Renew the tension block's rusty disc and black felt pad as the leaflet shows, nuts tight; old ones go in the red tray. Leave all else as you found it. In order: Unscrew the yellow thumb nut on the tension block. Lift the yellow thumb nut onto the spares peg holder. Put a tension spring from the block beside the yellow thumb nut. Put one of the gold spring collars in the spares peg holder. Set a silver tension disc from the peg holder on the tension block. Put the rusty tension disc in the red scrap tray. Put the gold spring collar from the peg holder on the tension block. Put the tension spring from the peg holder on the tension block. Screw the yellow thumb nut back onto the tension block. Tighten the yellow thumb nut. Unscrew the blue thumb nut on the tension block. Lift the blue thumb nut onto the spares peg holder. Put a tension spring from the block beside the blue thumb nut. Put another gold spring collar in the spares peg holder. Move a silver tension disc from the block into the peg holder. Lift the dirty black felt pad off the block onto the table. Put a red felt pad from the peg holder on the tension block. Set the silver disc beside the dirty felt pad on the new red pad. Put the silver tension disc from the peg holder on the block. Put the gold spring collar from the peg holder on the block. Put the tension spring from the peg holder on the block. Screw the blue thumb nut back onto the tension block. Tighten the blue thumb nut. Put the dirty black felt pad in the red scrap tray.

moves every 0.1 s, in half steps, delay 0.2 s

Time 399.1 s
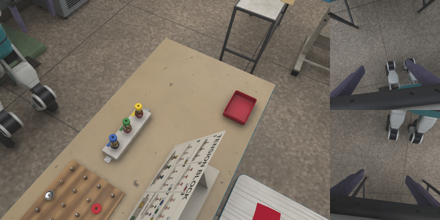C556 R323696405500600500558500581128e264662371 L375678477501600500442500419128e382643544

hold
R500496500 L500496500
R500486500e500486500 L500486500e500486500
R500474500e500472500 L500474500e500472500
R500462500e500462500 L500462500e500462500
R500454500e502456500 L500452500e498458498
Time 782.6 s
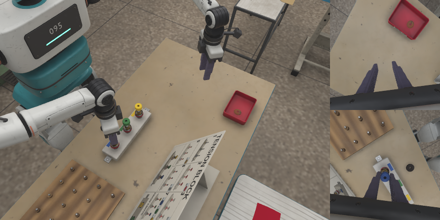C556 R460710362500600500465500594027e402629316 L545700432501600501521501402044e507626497

R500500500500514500500
R502500500500532500500
R500500500500552500500
R500500500500568500500
R500500500500584500500e503488505
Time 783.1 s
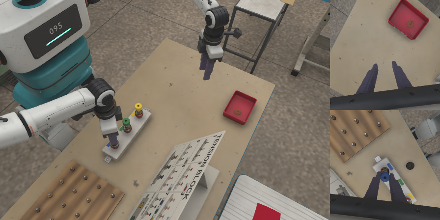C556 R460710362500600500476500597026e402629316 L545700432501600501521501402044e507626496

R500500502500594500500
R500500502500598500500
R500500502500600500500
R500500502500600500500
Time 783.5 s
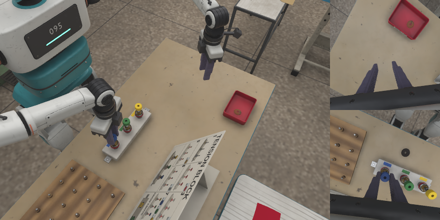C556 R460710362500600500537500593026e402627316 L545700432501600501521501402044e507626496

R500500502500600500500e503488505
R500500502500600500500e503484505
R500500502500600500500
R500500502500600500500
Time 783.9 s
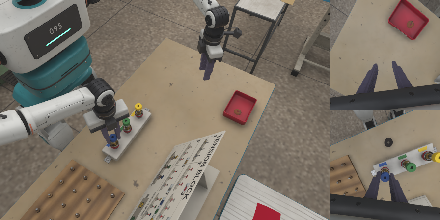C556 R461710361500600500591500542026e402626317 L545700432501600501521501402044e507626496

R500500502500600500500
R500500502500600500500e503488505
R502500502500600500500e503486507
R502500502500600500500e503488505
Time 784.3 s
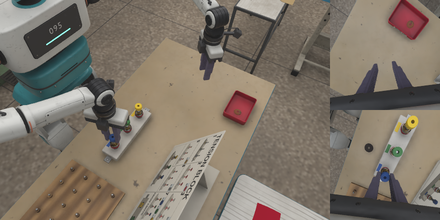C556 R461710361500600500594500467026e402624317 L545700432501600501521501402044e507626496

R502500502500600500500e503490505
R502500502500600500500e503488505
R502500502500600500500e501488504
R502500502500600500500e501488504
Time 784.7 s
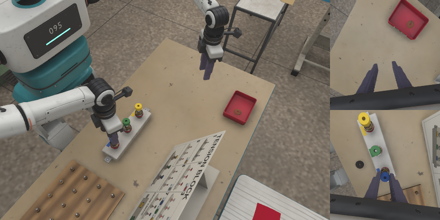C556 R461710361500600500545500411026e402621318 L545700432501600501521501402044e507626496

R502500500500600500500e501488504
R502500500500600500500e501486504
R502500500500600500500e501486506
R502500500500600500500e501486506
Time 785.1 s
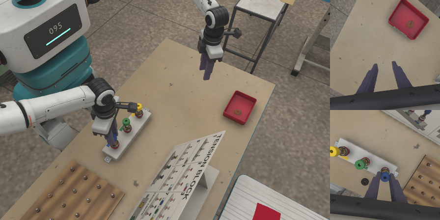C556 R460710361500600500471499404026e403619319 L545700432501600501521501402044e507626496

R500500500500600500500e501486506
R500500500500600500500e501484506
R500500500500600500500
R500500500500600500500
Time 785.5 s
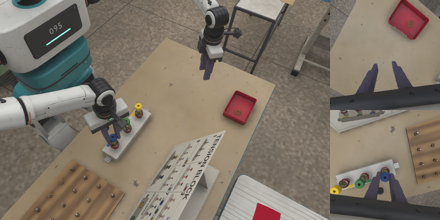C556 R460710361500600500413499451026e403616321 L545700432500600501521501402044e507626497

R500500500500598500500
R500500500500590500500
R500500500500578500500
R500500498498558500500
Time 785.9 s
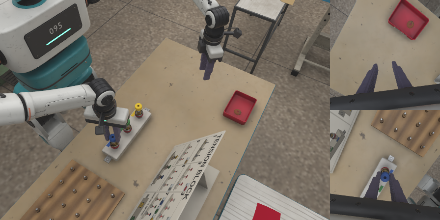C556 R460710361500600500403499524026e404613322 L545700432501600501521501402044e507626497

R500500498498540500500
R500500498500522500500
hold
hold
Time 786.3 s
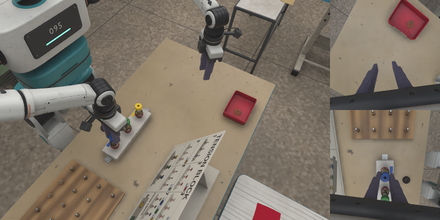C556 R460710361500600500424500565026e404610324 L545700432500600501521501402044e507626497

R500500498500500500515
R500500498500500500511
hold
R500500500
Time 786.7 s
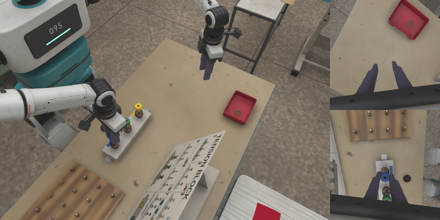C556 R460710361499600500426499568027e404610324 L545700432500600501521501402044e507626497

R500500502500496500500
R500500502500484500500
R500500502500470500500
R500500500500450500500e498502498
